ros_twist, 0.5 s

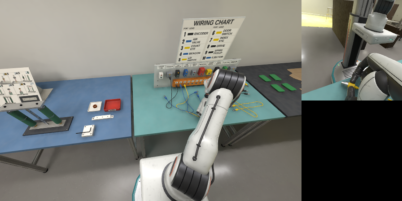R 386 -359 851, -26 -28 -93, -73 69 0, 0, tips 25 50 154, 27 79 156, 9 64 89, -14 61 80, -32 59 72. Base. Head -8 49. Camera 19 144 1594, 65 -9 -75, -14 -99 0

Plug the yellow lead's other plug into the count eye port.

twist: {linear: {x: 0.036, y: 0.051, z: 0.045}, angular: {x: 0.01, y: -0.01, z: 0.42}}
gripper: {position: 0.000}
thumb: {thumb_x: -0.002, thumb_y: -0.012, thumb_z: 0.005}
index: {index_x: -0.003, index_y: 0.010, index_z: 0.005}
middle: {middle_x: 0.000, middle_y: 0.000, middle_z: 0.000}
ring: {ring_x: 0.000, ring_y: 0.000, ring_z: 0.000}
little: {little_x: 0.000, little_y: 0.000, little_z: 0.000}
cmd_vel: {linear: {x: 0.000, y: 0.000}, angular: {z: 0.000}}
head: {pan: 0.00, tilt: 0.00}
